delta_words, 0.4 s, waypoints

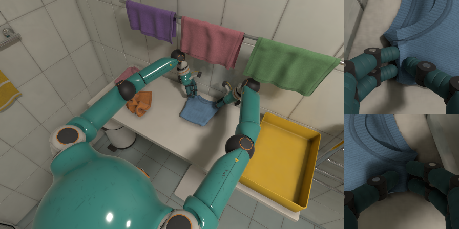R 226 786 665, -38 87 32, 74 8 67, 9, tips 0 -12 143, 12 13 145, -12 15 145. L 98 786 736, 35 91 -21, -27 -12 -96, 5, tips 0 11 142, 12 -11 144, -12 -12 144. Base. Camera 1667, -2 79 61, 100 2 0

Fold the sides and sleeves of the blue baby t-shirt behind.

R left 1 down 2 near 1 tipaway 0 close 7t500505499i500496499m500495499 L near 1 tipaway 0 open 3t500502502i500500501m500500501 B500500500
